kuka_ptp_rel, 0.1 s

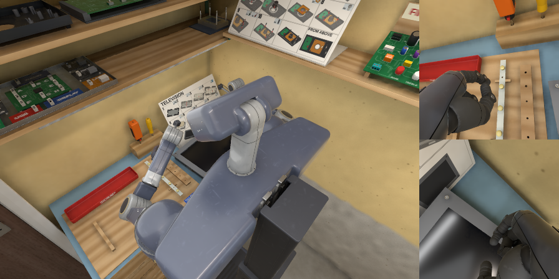R joints 71 70 -72 64 61 -95 75, 469 -494 948, -4 56 -83, 7 -82 -56, 14, tips 17 26 107, 17 68 107, 7 44 74, -10 40 66, -21 39 59. L joints -6 53 -55 85 17 -110 92, 481 -57 976, -10 -20 -98, -85 -49 19, 0, tips 33 -78 95, 28 -109 122, 5 -40 64, -10 -37 59, -22 -38 55. Torso joints 635. Base. Camera -147 290 1828, 49 -50 -72, -72 -70 -1

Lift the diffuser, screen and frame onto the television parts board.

R: GRIP(14.3)
L: PTP_REL {A1 -2.28, A2 -0.52, A3 2.78, A4 -1.80, A5 0.02, A6 -1.46, A7 5.76}
